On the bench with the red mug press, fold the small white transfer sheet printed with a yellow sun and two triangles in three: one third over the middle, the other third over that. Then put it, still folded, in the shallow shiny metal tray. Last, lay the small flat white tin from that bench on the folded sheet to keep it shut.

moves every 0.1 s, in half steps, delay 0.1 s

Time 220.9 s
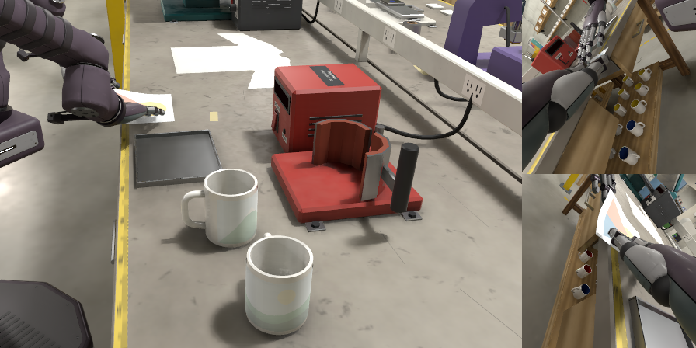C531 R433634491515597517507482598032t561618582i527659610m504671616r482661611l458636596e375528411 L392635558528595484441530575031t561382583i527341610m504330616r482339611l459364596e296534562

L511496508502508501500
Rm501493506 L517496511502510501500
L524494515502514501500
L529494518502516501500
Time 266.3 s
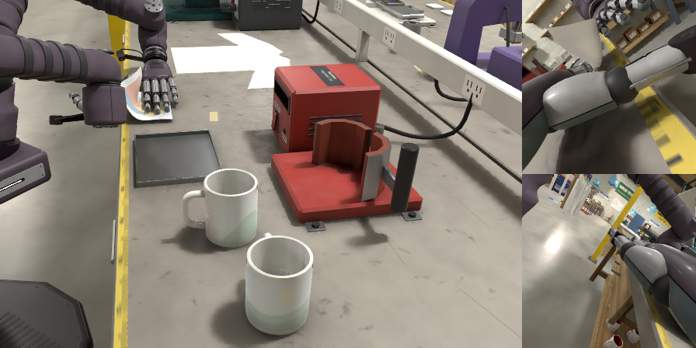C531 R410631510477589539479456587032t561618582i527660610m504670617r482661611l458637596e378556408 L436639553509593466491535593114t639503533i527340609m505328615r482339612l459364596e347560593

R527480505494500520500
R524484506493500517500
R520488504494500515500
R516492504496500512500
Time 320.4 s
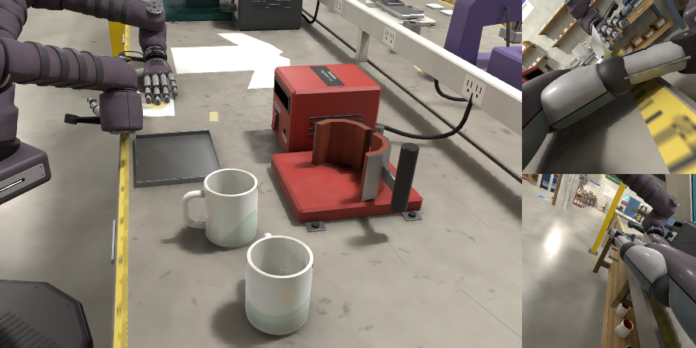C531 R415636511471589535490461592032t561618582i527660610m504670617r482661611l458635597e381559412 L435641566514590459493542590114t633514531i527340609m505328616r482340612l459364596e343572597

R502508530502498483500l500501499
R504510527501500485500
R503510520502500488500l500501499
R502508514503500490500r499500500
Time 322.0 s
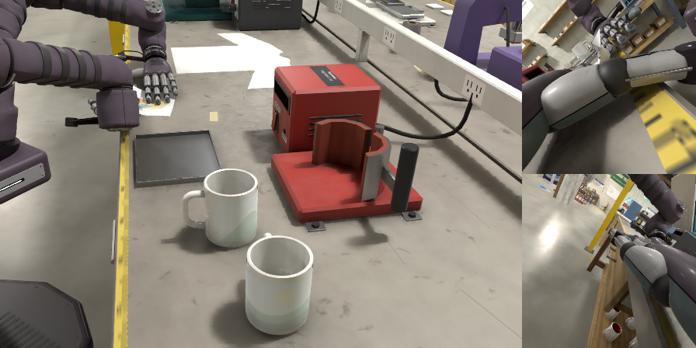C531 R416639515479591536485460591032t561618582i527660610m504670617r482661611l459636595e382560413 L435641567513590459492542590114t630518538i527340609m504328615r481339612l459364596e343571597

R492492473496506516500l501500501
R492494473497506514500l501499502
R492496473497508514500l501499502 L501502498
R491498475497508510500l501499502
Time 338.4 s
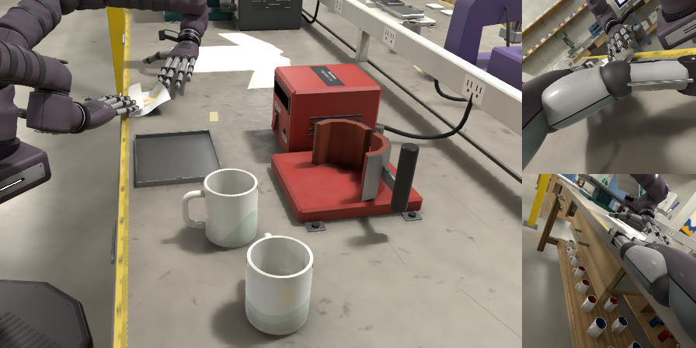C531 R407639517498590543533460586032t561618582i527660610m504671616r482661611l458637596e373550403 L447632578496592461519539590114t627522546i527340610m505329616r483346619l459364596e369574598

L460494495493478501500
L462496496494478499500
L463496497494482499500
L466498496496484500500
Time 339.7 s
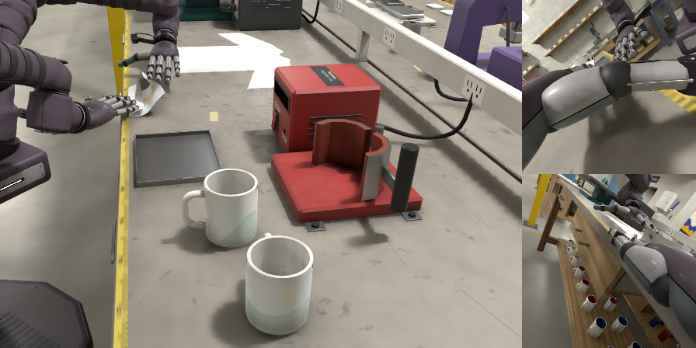C531 R407639517498590543533460586032t561618582i527660610m504671616r482661611l458637596e373550403 L436631576505589455501545589114t627522546i527340610m505329616r483345619l459364596e352570598

L490498497
L487498495500496500500
L480500494501494498500
L476502494501492498500
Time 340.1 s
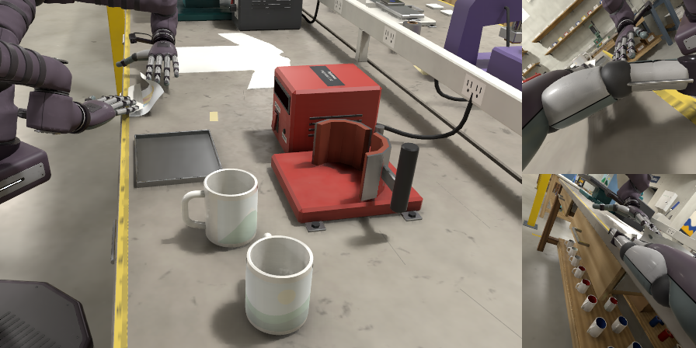C531 R407639517498590543533460586032t561618582i527660610m504671616r482661611l458637596e373550403 L435631576505589455499545589114t627522546i527340610m505329616r483345619l459364596e350569597

L473504495500492500500
L475504496500492500500
L475506496501492498500
L475508496502494496500
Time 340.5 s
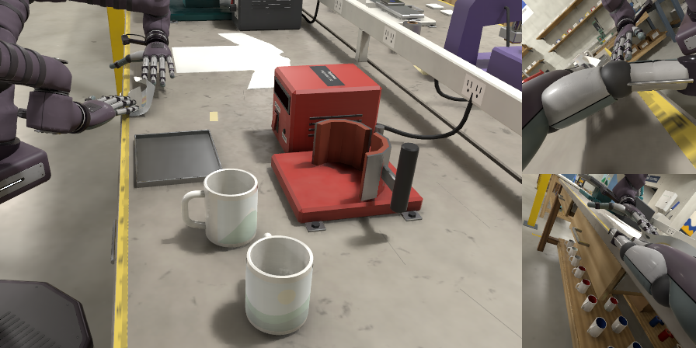C531 R407639517498590543533460586032t561618582i527660610m504671616r482661611l458637596e373550403 L431632575507589456495544589114t627522546i527340610m505329616r483345619l459364596e344568596

L478510495504494493500
L480514499506496489500
Rl501499500 L485516499508498489500
Rl501499500 L488516501509498491500
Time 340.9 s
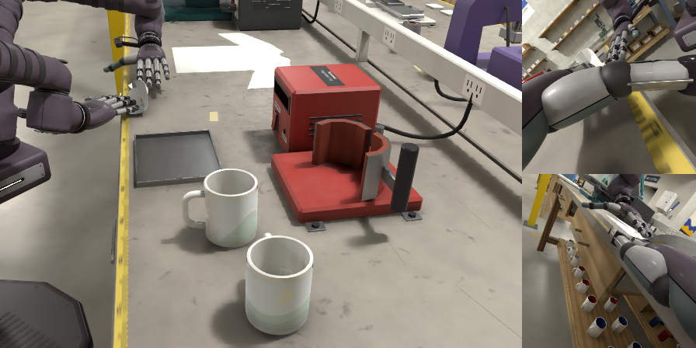C531 R407639517498590543533460586032t561618582i527660610m504671616r482661611l458637595e373550403 L429634575512590458494543590114t627522546i527339608m504329616r483345619l459364596e341568595

L493514501508500493500
L495512502507500495500
L497510501
hold
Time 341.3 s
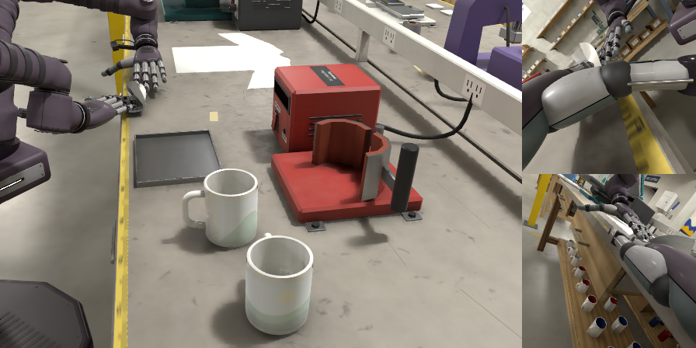C531 R407639517498590543533460586032t561618582i527660610m504671616r481661611l459637594e373550403 L428636575516591461496540591114t627522546i527336605m504329616r483345619l459364596e337568595

Rl499498502 L500504500504500500500
R496506498r500492508
hold
Rl500498502
L499500502
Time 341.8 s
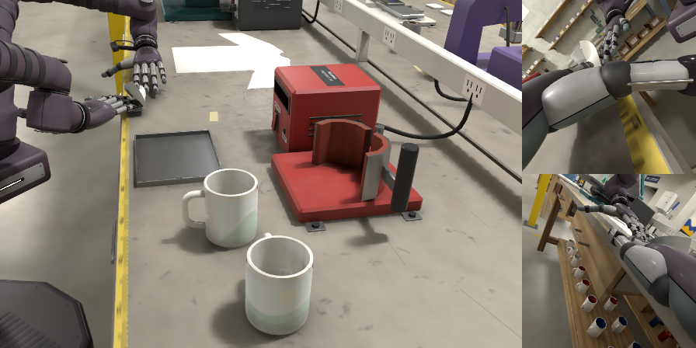C531 R407639517498591542533461586032t561618582i527660610m504671616r481661611l459636595e373550403 L428636575516591461496540592114t627522546i527336605m504329616r483345619l459364596e337568595

Rl500498503 L498500504
L498500508
L498500512
L496498516
hold
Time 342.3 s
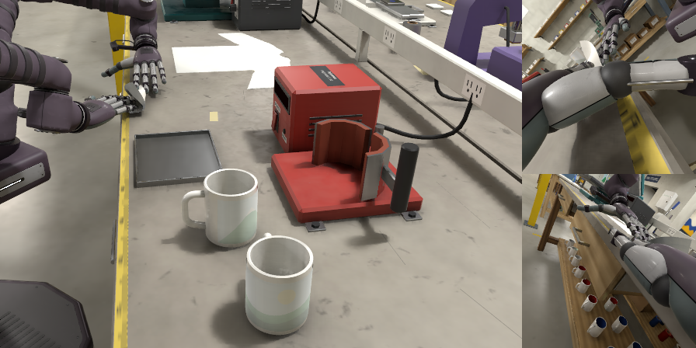C531 R407639517498591542533461586032t561618582i527660610m504671616r481661611l459636596e373550403 L427636576516591462496539592114t627522546i528337605m504329616r483345619l459364596e337568595

hold
Rr500493508l499499502
hold
hold
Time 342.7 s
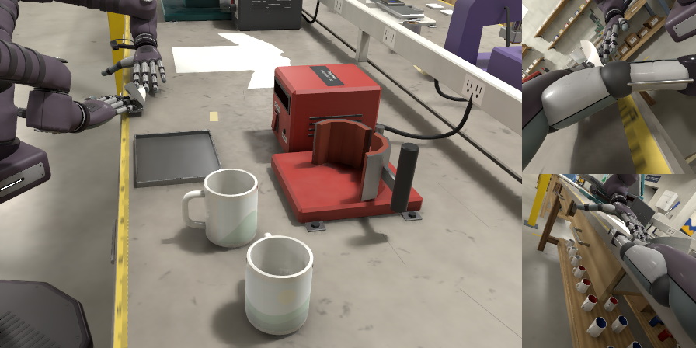C531 R407639517498591542533461586032t561618582i527660610m504671616r481661611l458637596e373550403 L427636578516591462496539592114t627522546i528337606m504329616r483345619l459364596e337568595

R498504499l500498502 L500500500
L499500502502500501500
R498506499r501492508 L498502504504500500500
L495502506506500501500
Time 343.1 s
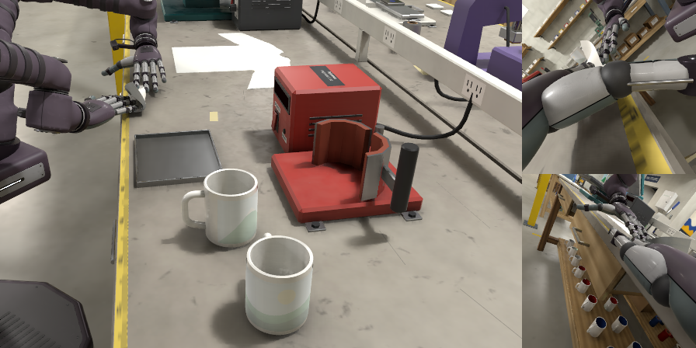C531 R407639517498591542533461586032t561618582i527660610m504671616r481661611l459636596e373550403 L427636578515591462496539592114t627522546i528338606m504329616r483345619l459364596e337568595

L495504506508498502500
L495504506508498502500
Rr500493508 L497506505508500502500
Rl499498501 L498504504506500501500
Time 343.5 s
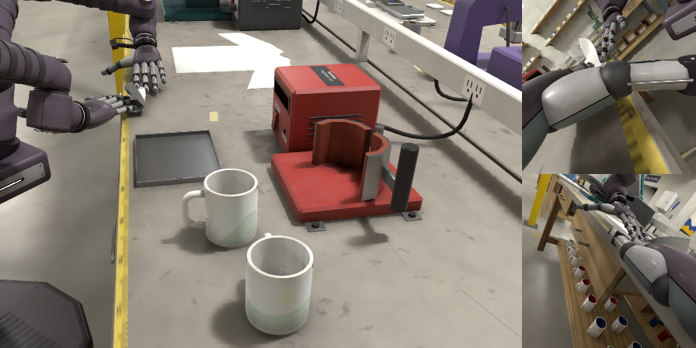C531 R407639517498591542533461586032t561618582i527660610m504671616r482661611l459636596e373550403 L427637579515592465495536593114t627522546i527337606m504329616r483345619l459364596e337566594

L499504502506500501500
Rr500493507
hold
hold
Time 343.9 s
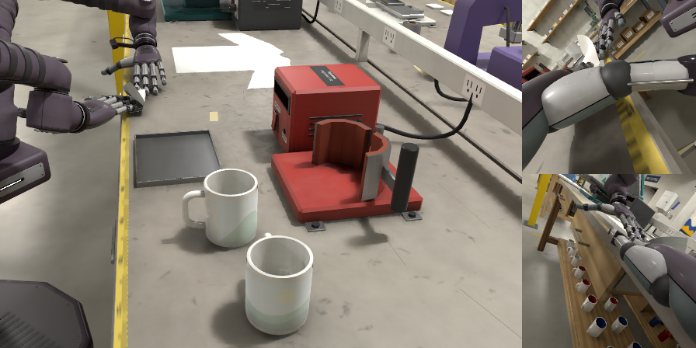C531 R407639517498591542533461586032t561618582i527660610m504671616r482661611l459636595e373550403 L427637580514593467495534594114t627522546i527337605m504329616r483345618l459364596e337566594

L498498499504500493500
L496496498504500488500
L496494498504500488500
Rl500498502 L497496496
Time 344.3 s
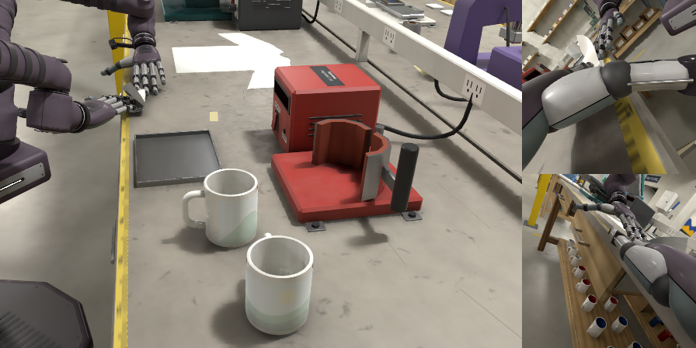C531 R407639517498591542533461586032t561618582i527660610m504670616r482661611l458636595e373550403 L427637580517593468496534594114t627522546i527337605m504329616r483345619l459364596e336566594

Rm501500500l500498503
hold
hold
Rm500501499r500493507 Li499510511r499496495
hold
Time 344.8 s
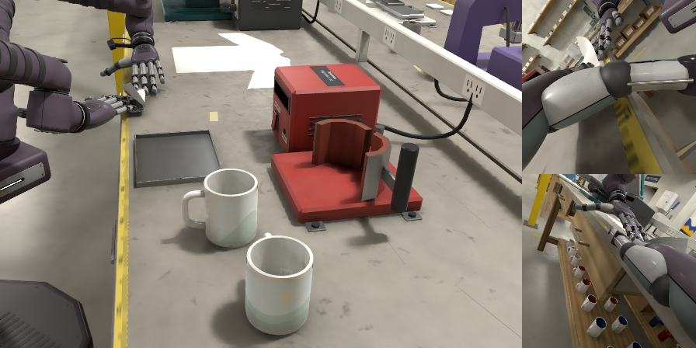C531 R407639517498591542533461586032t561618582i527660610m504670617r482661611l459636596e373550403 L427637579519593468497533594114t627522546i526338607m504330617r483345619l459364596e335566594

Li499510511
Li499510511
Li499510511
Rm500502498r500493507 Li499510510
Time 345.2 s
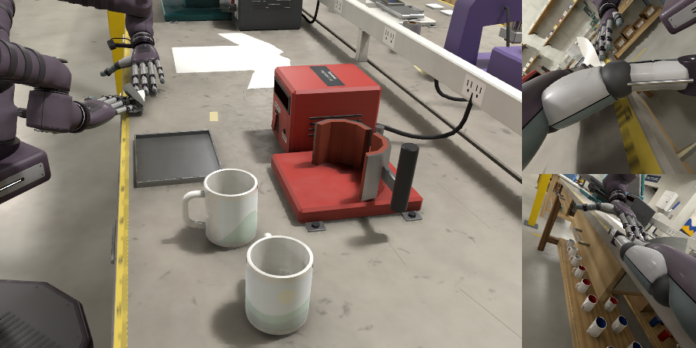C531 R407639517498591542533461586032t561618582i527660610m505670617r482661611l459636596e373549403 L427636579519593468497534594114t627522546i526342612m503330617r482345618l459364596e335566594

Li499509509
Li499508508
Rm499502497 Li499508508
Rl500497503
hold
Rm499503497r499493507
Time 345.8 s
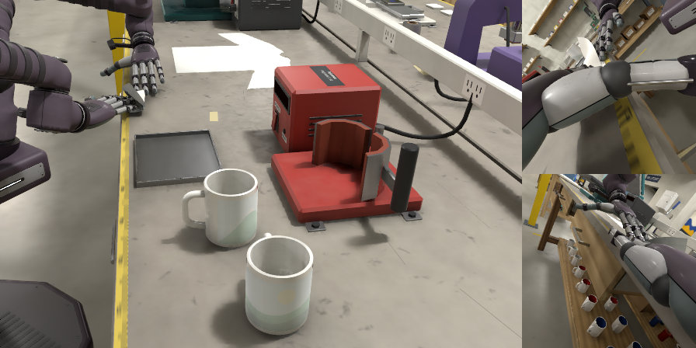C531 R407639517498591542533461586032t561618582i527660610m504670617r482661611l459636595e373549404 L427636579519593467497534594114t627522546i526342613m503330617r482345618l459364596e335566594

Rl500497504
Rm499503496
hold
L499500502505500498500
L499500502506498497500
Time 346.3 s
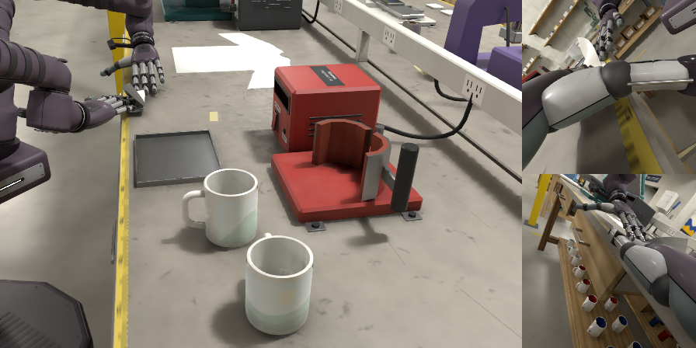C531 R407639517498591542533461586032t561618582i527660610m504670616r482661611l458637596e373549404 L427636579519593467497534594114t627522546i526342613m503330617r482345618l459364596e335566594

L497498501508498493500
L497496501512498490500
L499494502514496487500
Rr499493508l500496504 L498492504517496484500e474478482
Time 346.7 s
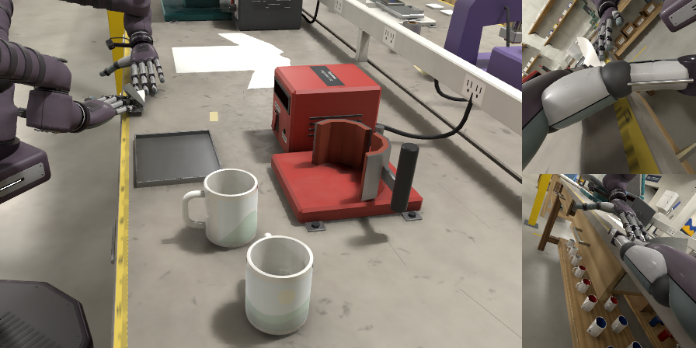C531 R407639517498591542533461586032t561618582i527660610m504670616r482661611l458637596e373549404 L427636579523593470496531595114t627522546i526342612m502331618r482345618l459364596e332565592

Rm500504496 L496492503517494484500
L496492503518494482500
L496492503518494482500
R498504499 L496492503519494481500
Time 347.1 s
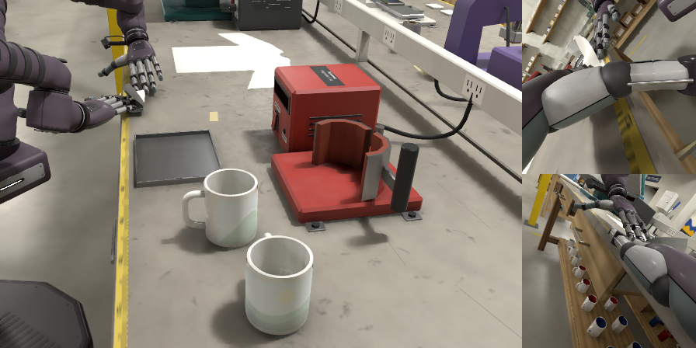C531 R407639517498591542533461586032t561618582i527660610m504670617r482661611l458636596e373549404 L427634580531592477496525597114t627522546i526342612m502331618r482345618l459364596e327562590

L495492502519492481500
L493494501519492481500
R498506499l500496504 L493496501516492483500
L494498499515494485500
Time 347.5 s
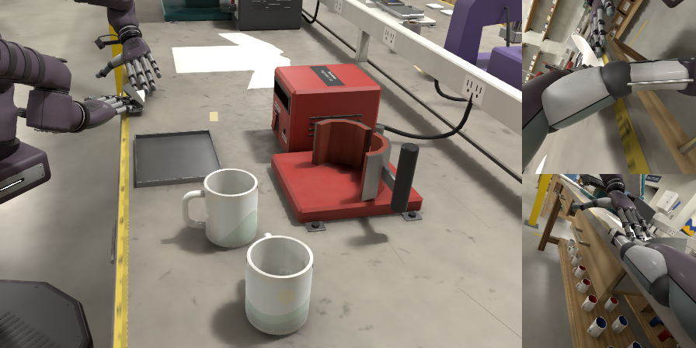C531 R407639517498591542533461586032t561618582i527660610m504670617r482661611l459636596e373549404 L426632581540590485494519598114t627522546i526342611m501331618r482345618l459364596e321561586

Rr500493507 L496500498513496489500
Rm501504494 L496500498512496490500
Rm501505494
Rl500496505
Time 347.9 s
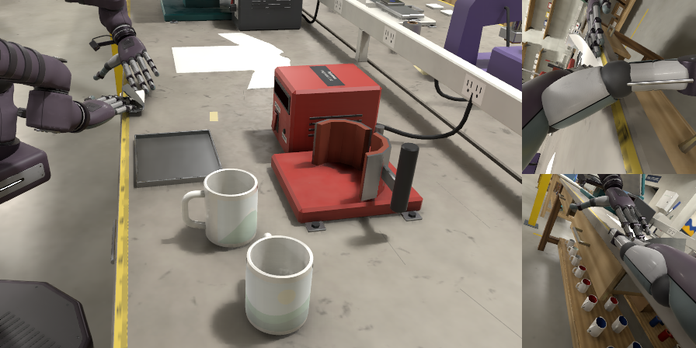C531 R407639517498591542533461586031t561618582i527660610m504670617r482661611l459636596e373549404 L426632581546588489492516598114t627522546i525342611m500331618r482345618l459364596e317561584

Rm501505494
Rm501505493
hold
hold
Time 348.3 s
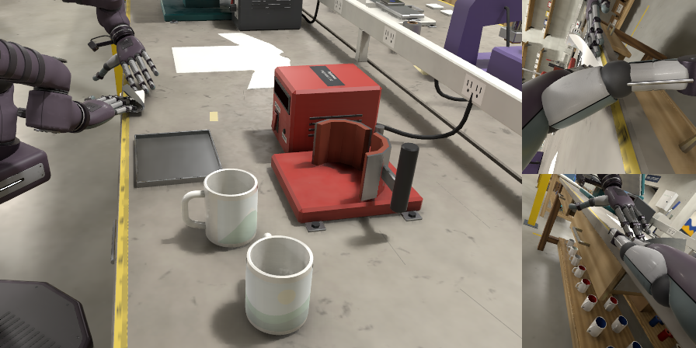C531 R407639517498591542533461586032t561618582i527660610m504670617r482661611l459636596e373549404 L426631581547588490492516598114t627522546i525342612m500331618r482345618l459364596e317561584

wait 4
L501506498
Rm502506494
hold
Rl500495504 L501504498
hold
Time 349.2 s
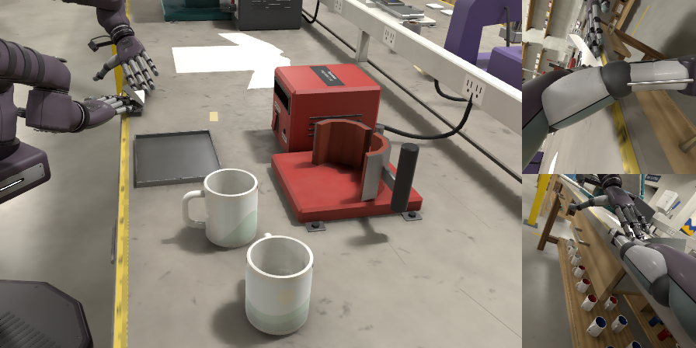C531 R407639517498591542533461586032t561618582i527660610m504671616r482661611l459636596e373549404 L426631581547588490492516598114t627522546i525341611m500331618r482345618l459364596e317562584

Rm502505493r499493508
hold
Rl499496505
L500504500
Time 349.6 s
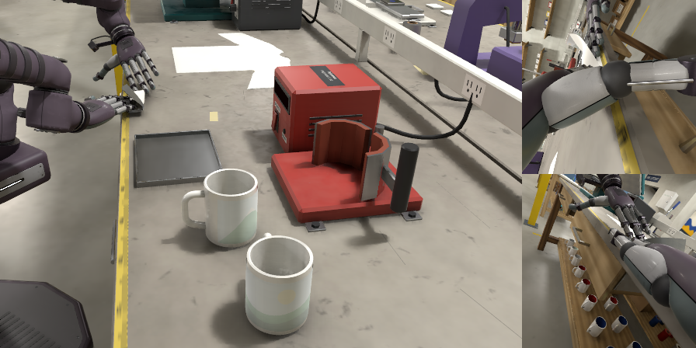C531 R407639517498591542533461586032t561618582i527660610m504671616r482661611l459636596e373549404 L426631581547588490492516598114t627522546i525342611m500331618r482345618l459364596e317562584

Rr499493507
hold
R499504497l499496504
R499500497
R497498492495498504500
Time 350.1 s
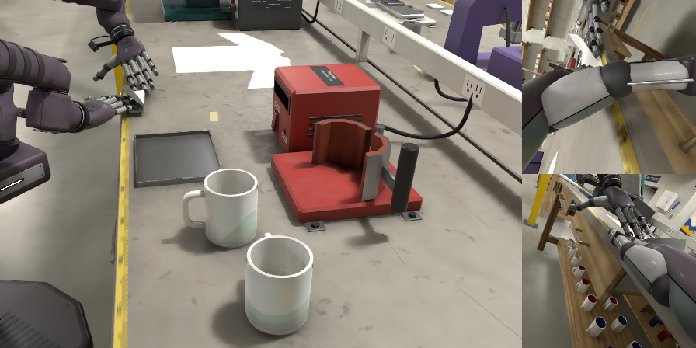C531 R407639517498591542533461586032t561618582i527660610m505671616r482661611l459636596e373549404 L426631581547588490492516598114t627522546i525341611m500331618r482345618l459364596e317562584

R497498485496496503500m501504495
R493498474496494503500
R494500463498494504500l499497503
R494500456498494504500m499500500r500495505l499498503
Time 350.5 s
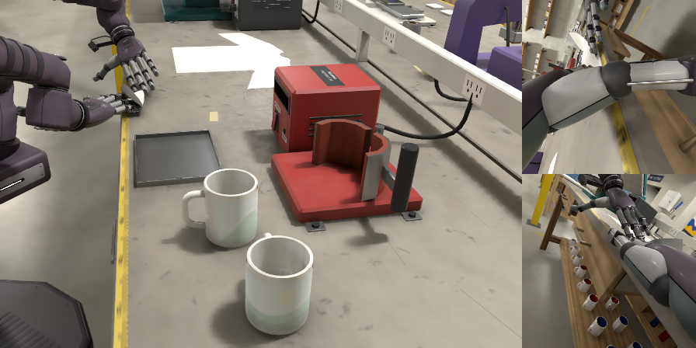C531 R406638515497591541531462587034t561618582i527660610m506675611r481660613l459635597e371547403 L426632581547588490492516598114t627522546i525342612m502330617r482345618l459364596e317561584

R494500452497492501500m498498503 L499504502
R496500451497490501500m498497505r500497504l499497503
R500500453496488500500m499497504r500497503
R504500454496488500500r501498502
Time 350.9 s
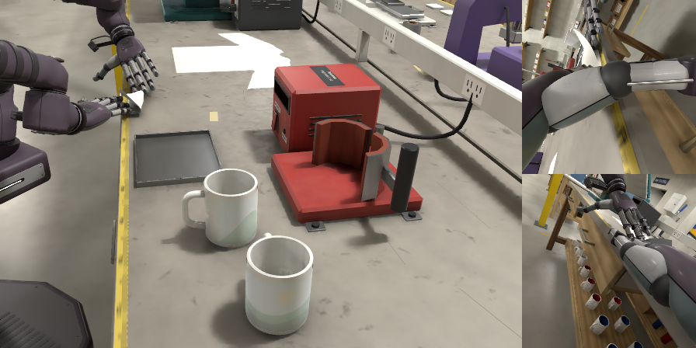C531 R406638509495592540526463589033t561618582i527660610m504673614r481658614l458635597e369547399 L426632581547588490492515598114t627522546i525342612m502330617r482345618l459364596e316561584

R508496455494488499500r501497503l499498501 L502506501
R513494455494488499500r501499500
R515492454493486501500r500500499l500499501
R516488456493484501500m500499500r500501499l501502499 L500504500
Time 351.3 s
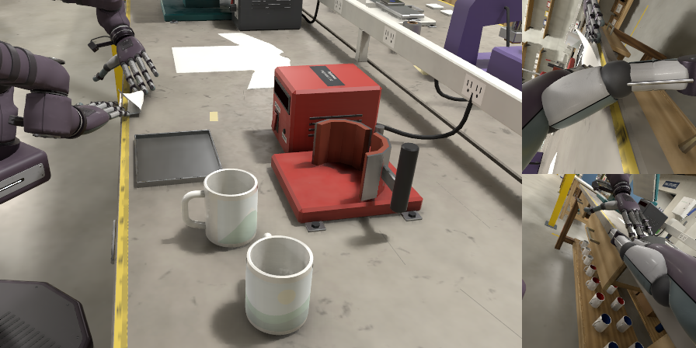C531 R407637502494593537520465591032t561618582i527660610m504671616r482658615l457633599e367545397 L426632581547588490492516598114t627522546i525342611m502329616r482345618l459364596e317562584

R517484459492484498500r500499501l501503498
R516482461492484498500r500502498
R518482462492486498500r500503497
R517480464490486497500 L500506500
